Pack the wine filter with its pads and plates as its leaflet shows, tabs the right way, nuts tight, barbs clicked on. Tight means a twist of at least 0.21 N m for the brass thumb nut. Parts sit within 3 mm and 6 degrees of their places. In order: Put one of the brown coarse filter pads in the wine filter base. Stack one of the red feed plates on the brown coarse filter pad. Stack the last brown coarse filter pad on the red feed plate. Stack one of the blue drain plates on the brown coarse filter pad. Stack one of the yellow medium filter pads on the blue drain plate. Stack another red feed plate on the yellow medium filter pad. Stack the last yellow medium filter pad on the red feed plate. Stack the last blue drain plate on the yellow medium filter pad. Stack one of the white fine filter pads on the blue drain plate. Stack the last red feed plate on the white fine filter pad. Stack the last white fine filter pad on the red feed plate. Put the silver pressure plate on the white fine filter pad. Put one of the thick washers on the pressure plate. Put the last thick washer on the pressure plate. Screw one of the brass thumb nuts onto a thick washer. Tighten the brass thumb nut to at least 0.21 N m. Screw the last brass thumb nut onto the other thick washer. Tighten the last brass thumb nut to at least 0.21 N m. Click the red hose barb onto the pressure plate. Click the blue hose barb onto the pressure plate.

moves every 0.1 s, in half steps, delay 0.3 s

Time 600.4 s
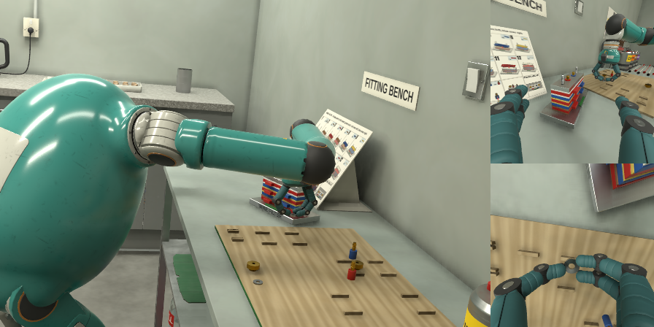C514 R548629649500600500592500539012t500483629i512513631m488512630e546574575 L510612722583509446445500416126t500575645i512426647m488426647e391583741

R504492512
R503490514
R502486516
R502484516
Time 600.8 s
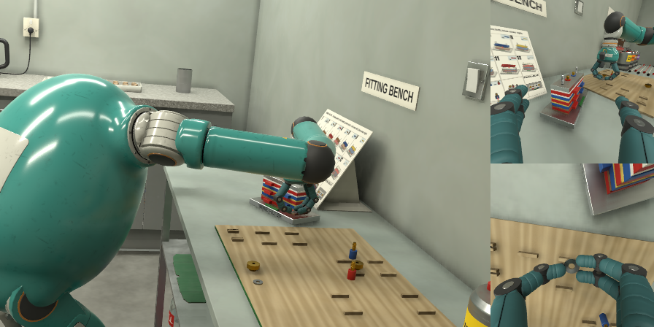C514 R549628651500600500592500539012t500483629i512513631m488512630e546573576 L510612722583509446445500416126t500575645i512426647m488426647e391583741

R504484517
R506486517
R506486517
R504486517
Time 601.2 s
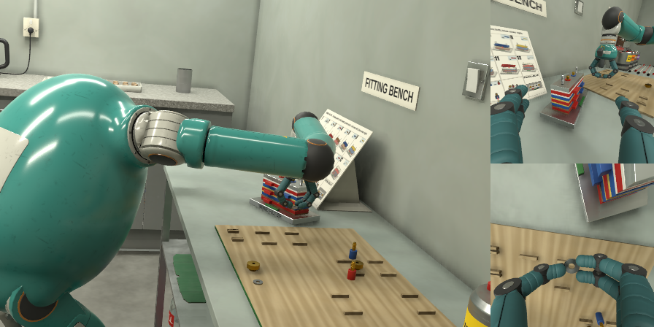C514 R549625655500600500592500539012t500483629i512513631m488512630e546573580 L510612722583509446445500416126t500575645i512426647m488426647e391583741

R504484517
R506484517
R506486517
R504486519
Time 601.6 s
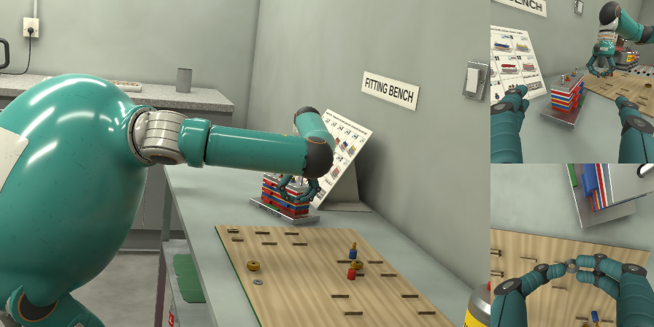C514 R550622658500600500592500539012t500483629i512513631m488512630e546573584 L510612722583509446445500416126t500575645i512426647m488426647e391583741

R505484519
R505482519
R505482519
R505486519
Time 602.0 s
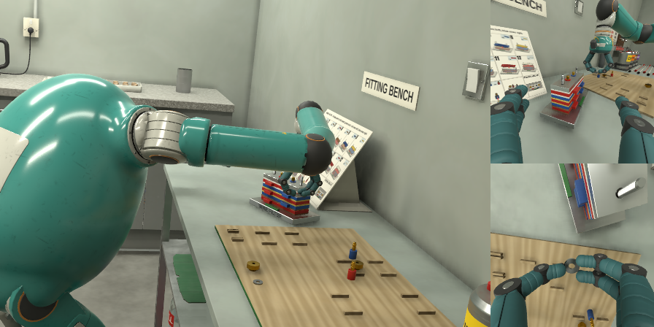C514 R551618662500600500592500539012t500483629i512513631m488512630e546572588 L510612722583509446445500416126t500575645i512426647m488426647e391583741

R505486519
R505486519
R505486519
R503488520
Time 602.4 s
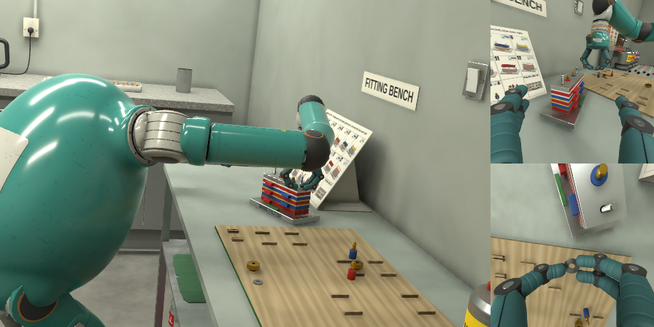C514 R553615667500600500592500539012t500483629i512513631m488512630e545571593 L510612722583509446445500416126t500575645i512426647m488426647e391583741

R503490520i500499499m500500501
R502490522
R502490522
R500490522i500498499m500498499
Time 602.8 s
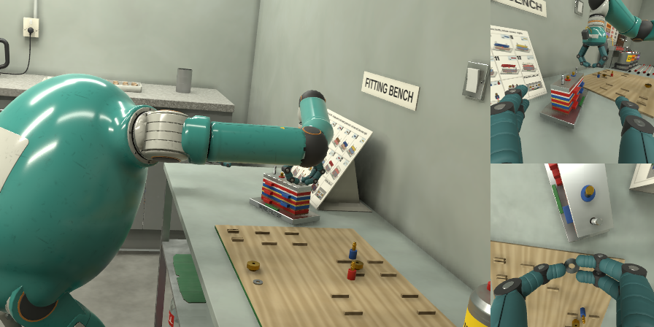C514 R554612671500600500592500539012t500483629i512513631m488512630e545570598 L510612722583509446445500416126t500575645i512426647m488426647e391583741

R501488520
R503488520
R504492523
R504494523
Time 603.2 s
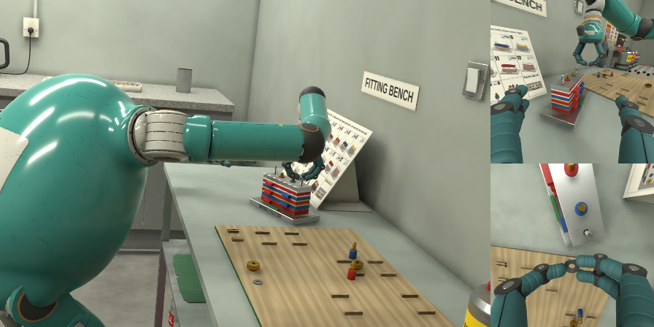C514 R554610676500600500592500539012t500483629i512513630m488512631e543569603 L510612722583509446445500416126t500575645i512426647m488426647e391583741

R505498521
R505500521
R503504520
R504506517
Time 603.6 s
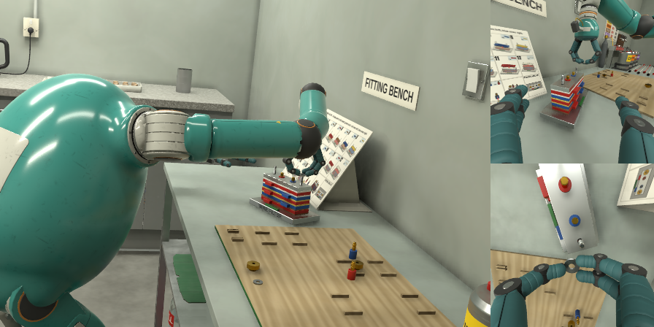C514 R555608680500600500592500539012t500483629i512513630m488512631e542568608 L510612722583509446445500416126t500575645i512426647m488426647e391583741

R503504514
R503502514
R502502511
R503504510
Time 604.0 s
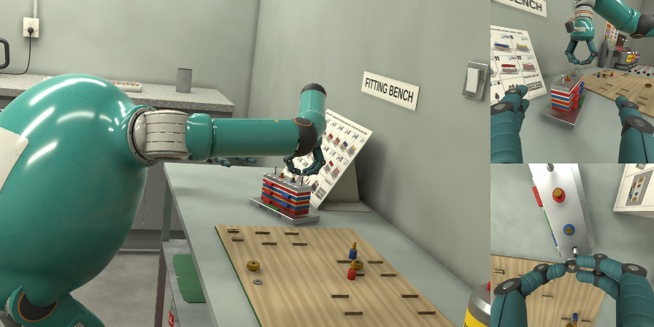C514 R556609684500600500592500539012t500483629i512513630m488512631e540568613 L510612722583509446445500416126t500575645i512426647m488426647e391583741

R502504507
R502502507
hold
hold
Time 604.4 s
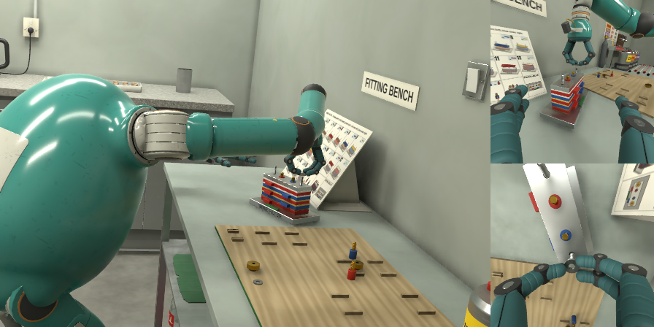C514 R556610687500600500592500539012t500483629i512513630m488512631e539568616 L510612722583509446445500416126t500575645i512426647m488426647e391583741

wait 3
R498502499
hold
R497500501
R497500501e500492500
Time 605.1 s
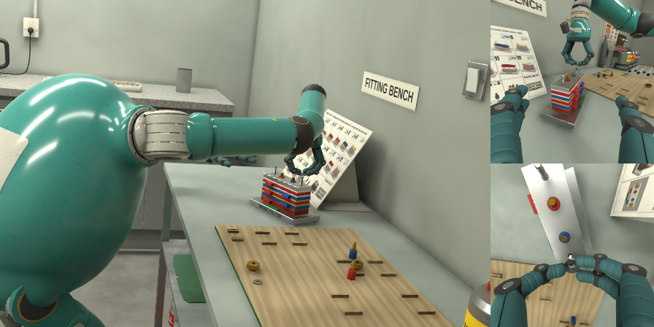C514 R556610687500600500592500539012t500483629i512513630m488512631e539568616 L510612722583509446445500416126t500575645i512426647m488426647e391583741

R497502501
R500504500
R501506498
R500504500
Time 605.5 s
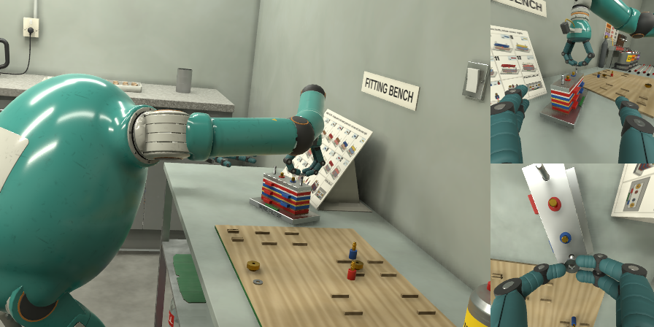C514 R556610687500600500592500539012t500483629i512513630m488512631e539567616 L510612722583509446445500416126t500575645i512426647m488426647e391583741

R500504500t500502499m500499500
R500504500
R500504500
R500504500
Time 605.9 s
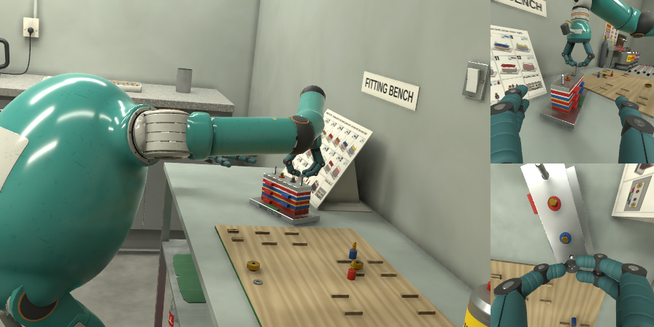C514 R556611687500600500592500539012t500483629i512513630m488512631e539567616 L510612722583509446445500416126t500575645i512426647m488426647e391583741

R500504500
R500504500
R500504500
R500506500
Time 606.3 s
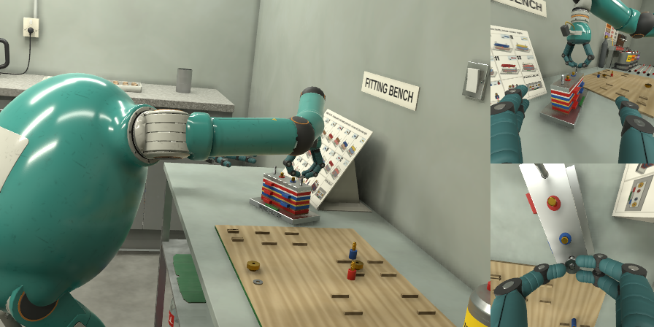C514 R556612687500600500592500539012t500483629i512513630m488512631e539568616 L510612722583509446445500416126t500575645i512426647m488426647e391583741

R500508500
R502510501
R502510501
R500510500
